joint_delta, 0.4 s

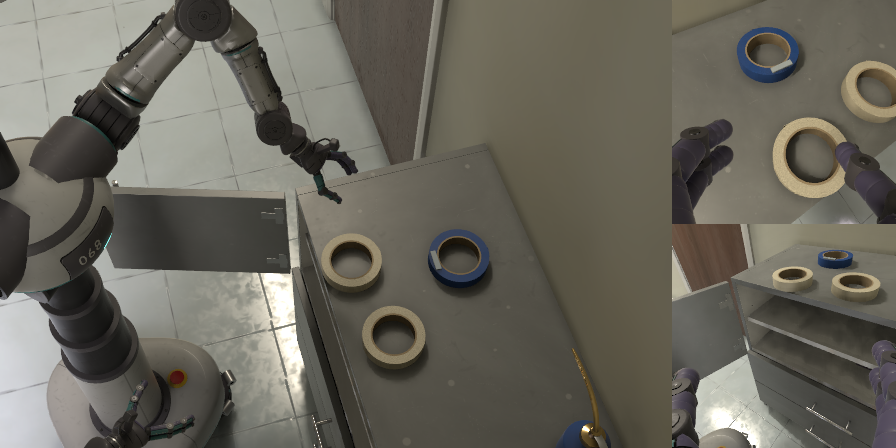R joints 111 54 23 110 39 -39 -62, 304 -119 956, 16 93 -32, 99 -17 2, 83, tips 0 -50 96, 8 49 97, -8 49 97. L joints 156 44 -18 122 -1 23 50, 362 353 992, 72 10 -68, 14 -99 0, 52, tips 0 32 96, 8 -31 97, -8 -31 97. Torso joints 368. Camera 775 -437 2358, -24 45 -86, 88 48 0

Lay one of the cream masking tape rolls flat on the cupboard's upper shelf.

R510502496505498502505500 L506496498500506495498501t500500500i500500500m500500500 T459
